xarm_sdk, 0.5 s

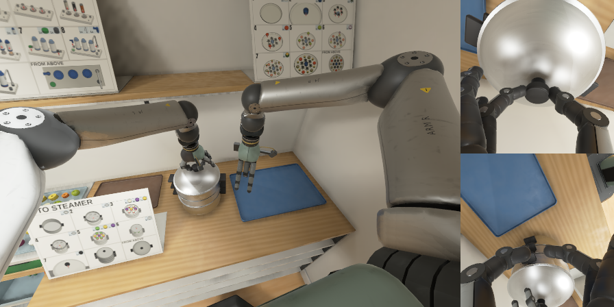R 523 -219 293, 0 0 -100, -86 52 0, 15, tips 0 -17 129, 23 101 131, 0 16 131, -23 100 131. L 646 -19 255, 23 0 -97, -14 99 -4, 26, tips 0 23 144, 23 -78 145, 0 -21 146, -23 -78 145. Base. Head -17 41. Camera 137 -27 762, 72 -22 -66, -30 -96 0
right.set_servo_cartesian([523.0, -219.0, 292.9, 179.8, 0.1, -121.0])
right.set_gripper_position(103)
right.move_thumb(0.0, -17.3, 128.9)
right.move_index(23.0, 100.7, 130.9)
right.move_middle(0.0, 15.6, 130.7)
right.move_ring(-23.0, 100.3, 131.3)
left.set_servo_cartesian([646.1, -19.5, 254.7, -177.9, 13.2, -171.7])
left.set_gripper_position(178)
left.move_thumb(0.0, 23.4, 144.0)
left.move_index(23.0, -77.9, 145.3)
left.move_middle(0.0, -20.7, 145.6)
left.move_ring(-23.0, -77.7, 144.9)
base.move(0.0, 0.0, 0.0)
head.move(-17.2, 41.3)

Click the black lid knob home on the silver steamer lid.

right.set_servo_cartesian([522.9, -218.9, 292.9, 179.9, 0.0, -121.0])
right.set_gripper_position(100)
right.move_thumb(0.0, -17.3, 128.7)
right.move_index(23.0, 103.4, 128.3)
right.move_middle(0.0, 15.8, 130.7)
right.move_ring(-23.0, 103.4, 128.2)
left.set_servo_cartesian([646.4, -19.8, 253.2, -177.9, 13.3, -171.7])
left.set_gripper_position(204)
left.move_thumb(0.0, 25.9, 144.4)
left.move_index(23.0, -78.0, 145.2)
left.move_middle(0.0, -21.9, 145.7)
left.move_ring(-23.0, -77.8, 144.9)
